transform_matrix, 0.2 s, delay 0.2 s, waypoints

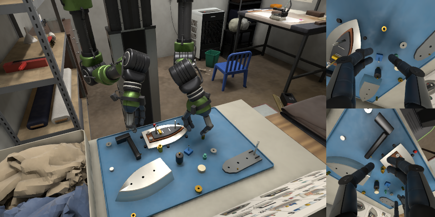R 404 -130 931, 0 1 -100, -80 60 1, 27, tips 0 -23 146, 12 22 147, -12 21 146. L 483 84 897, -2 0 -100, 86 50 -2, 34, tips 0 26 146, 12 -25 147, -12 -25 146. Base. Camera 975 -220 1419, -76 26 -59, 36 93 -4
right matrix: -0.601 -0.800 -0.005 0.404 -0.800 0.600 0.014 -0.130 -0.009 0.012 -1.000 0.931; gripper: 0.027; thumb: 0.000 -0.023 0.146; index: 0.012 0.022 0.147; middle: -0.012 0.021 0.146
left matrix: -0.503 0.864 -0.019 0.483 0.864 0.503 0.001 0.084 0.011 -0.016 -1.000 0.897; gripper: 0.034; thumb: 0.000 0.026 0.146; index: 0.012 -0.025 0.147; middle: -0.012 -0.025 0.146
base: 0.000 0.000 0.000

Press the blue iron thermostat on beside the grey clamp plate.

right matrix: -0.736 -0.677 -0.002 0.418 -0.677 0.736 0.006 -0.200 -0.003 0.006 -1.000 0.954; thumb: 0.000 -0.022 0.145
left matrix: -0.414 0.910 -0.018 0.506 0.910 0.414 -0.007 0.044 0.001 -0.019 -1.000 0.872; thumb: 0.000 0.025 0.146
base: 0.000 0.001 0.000
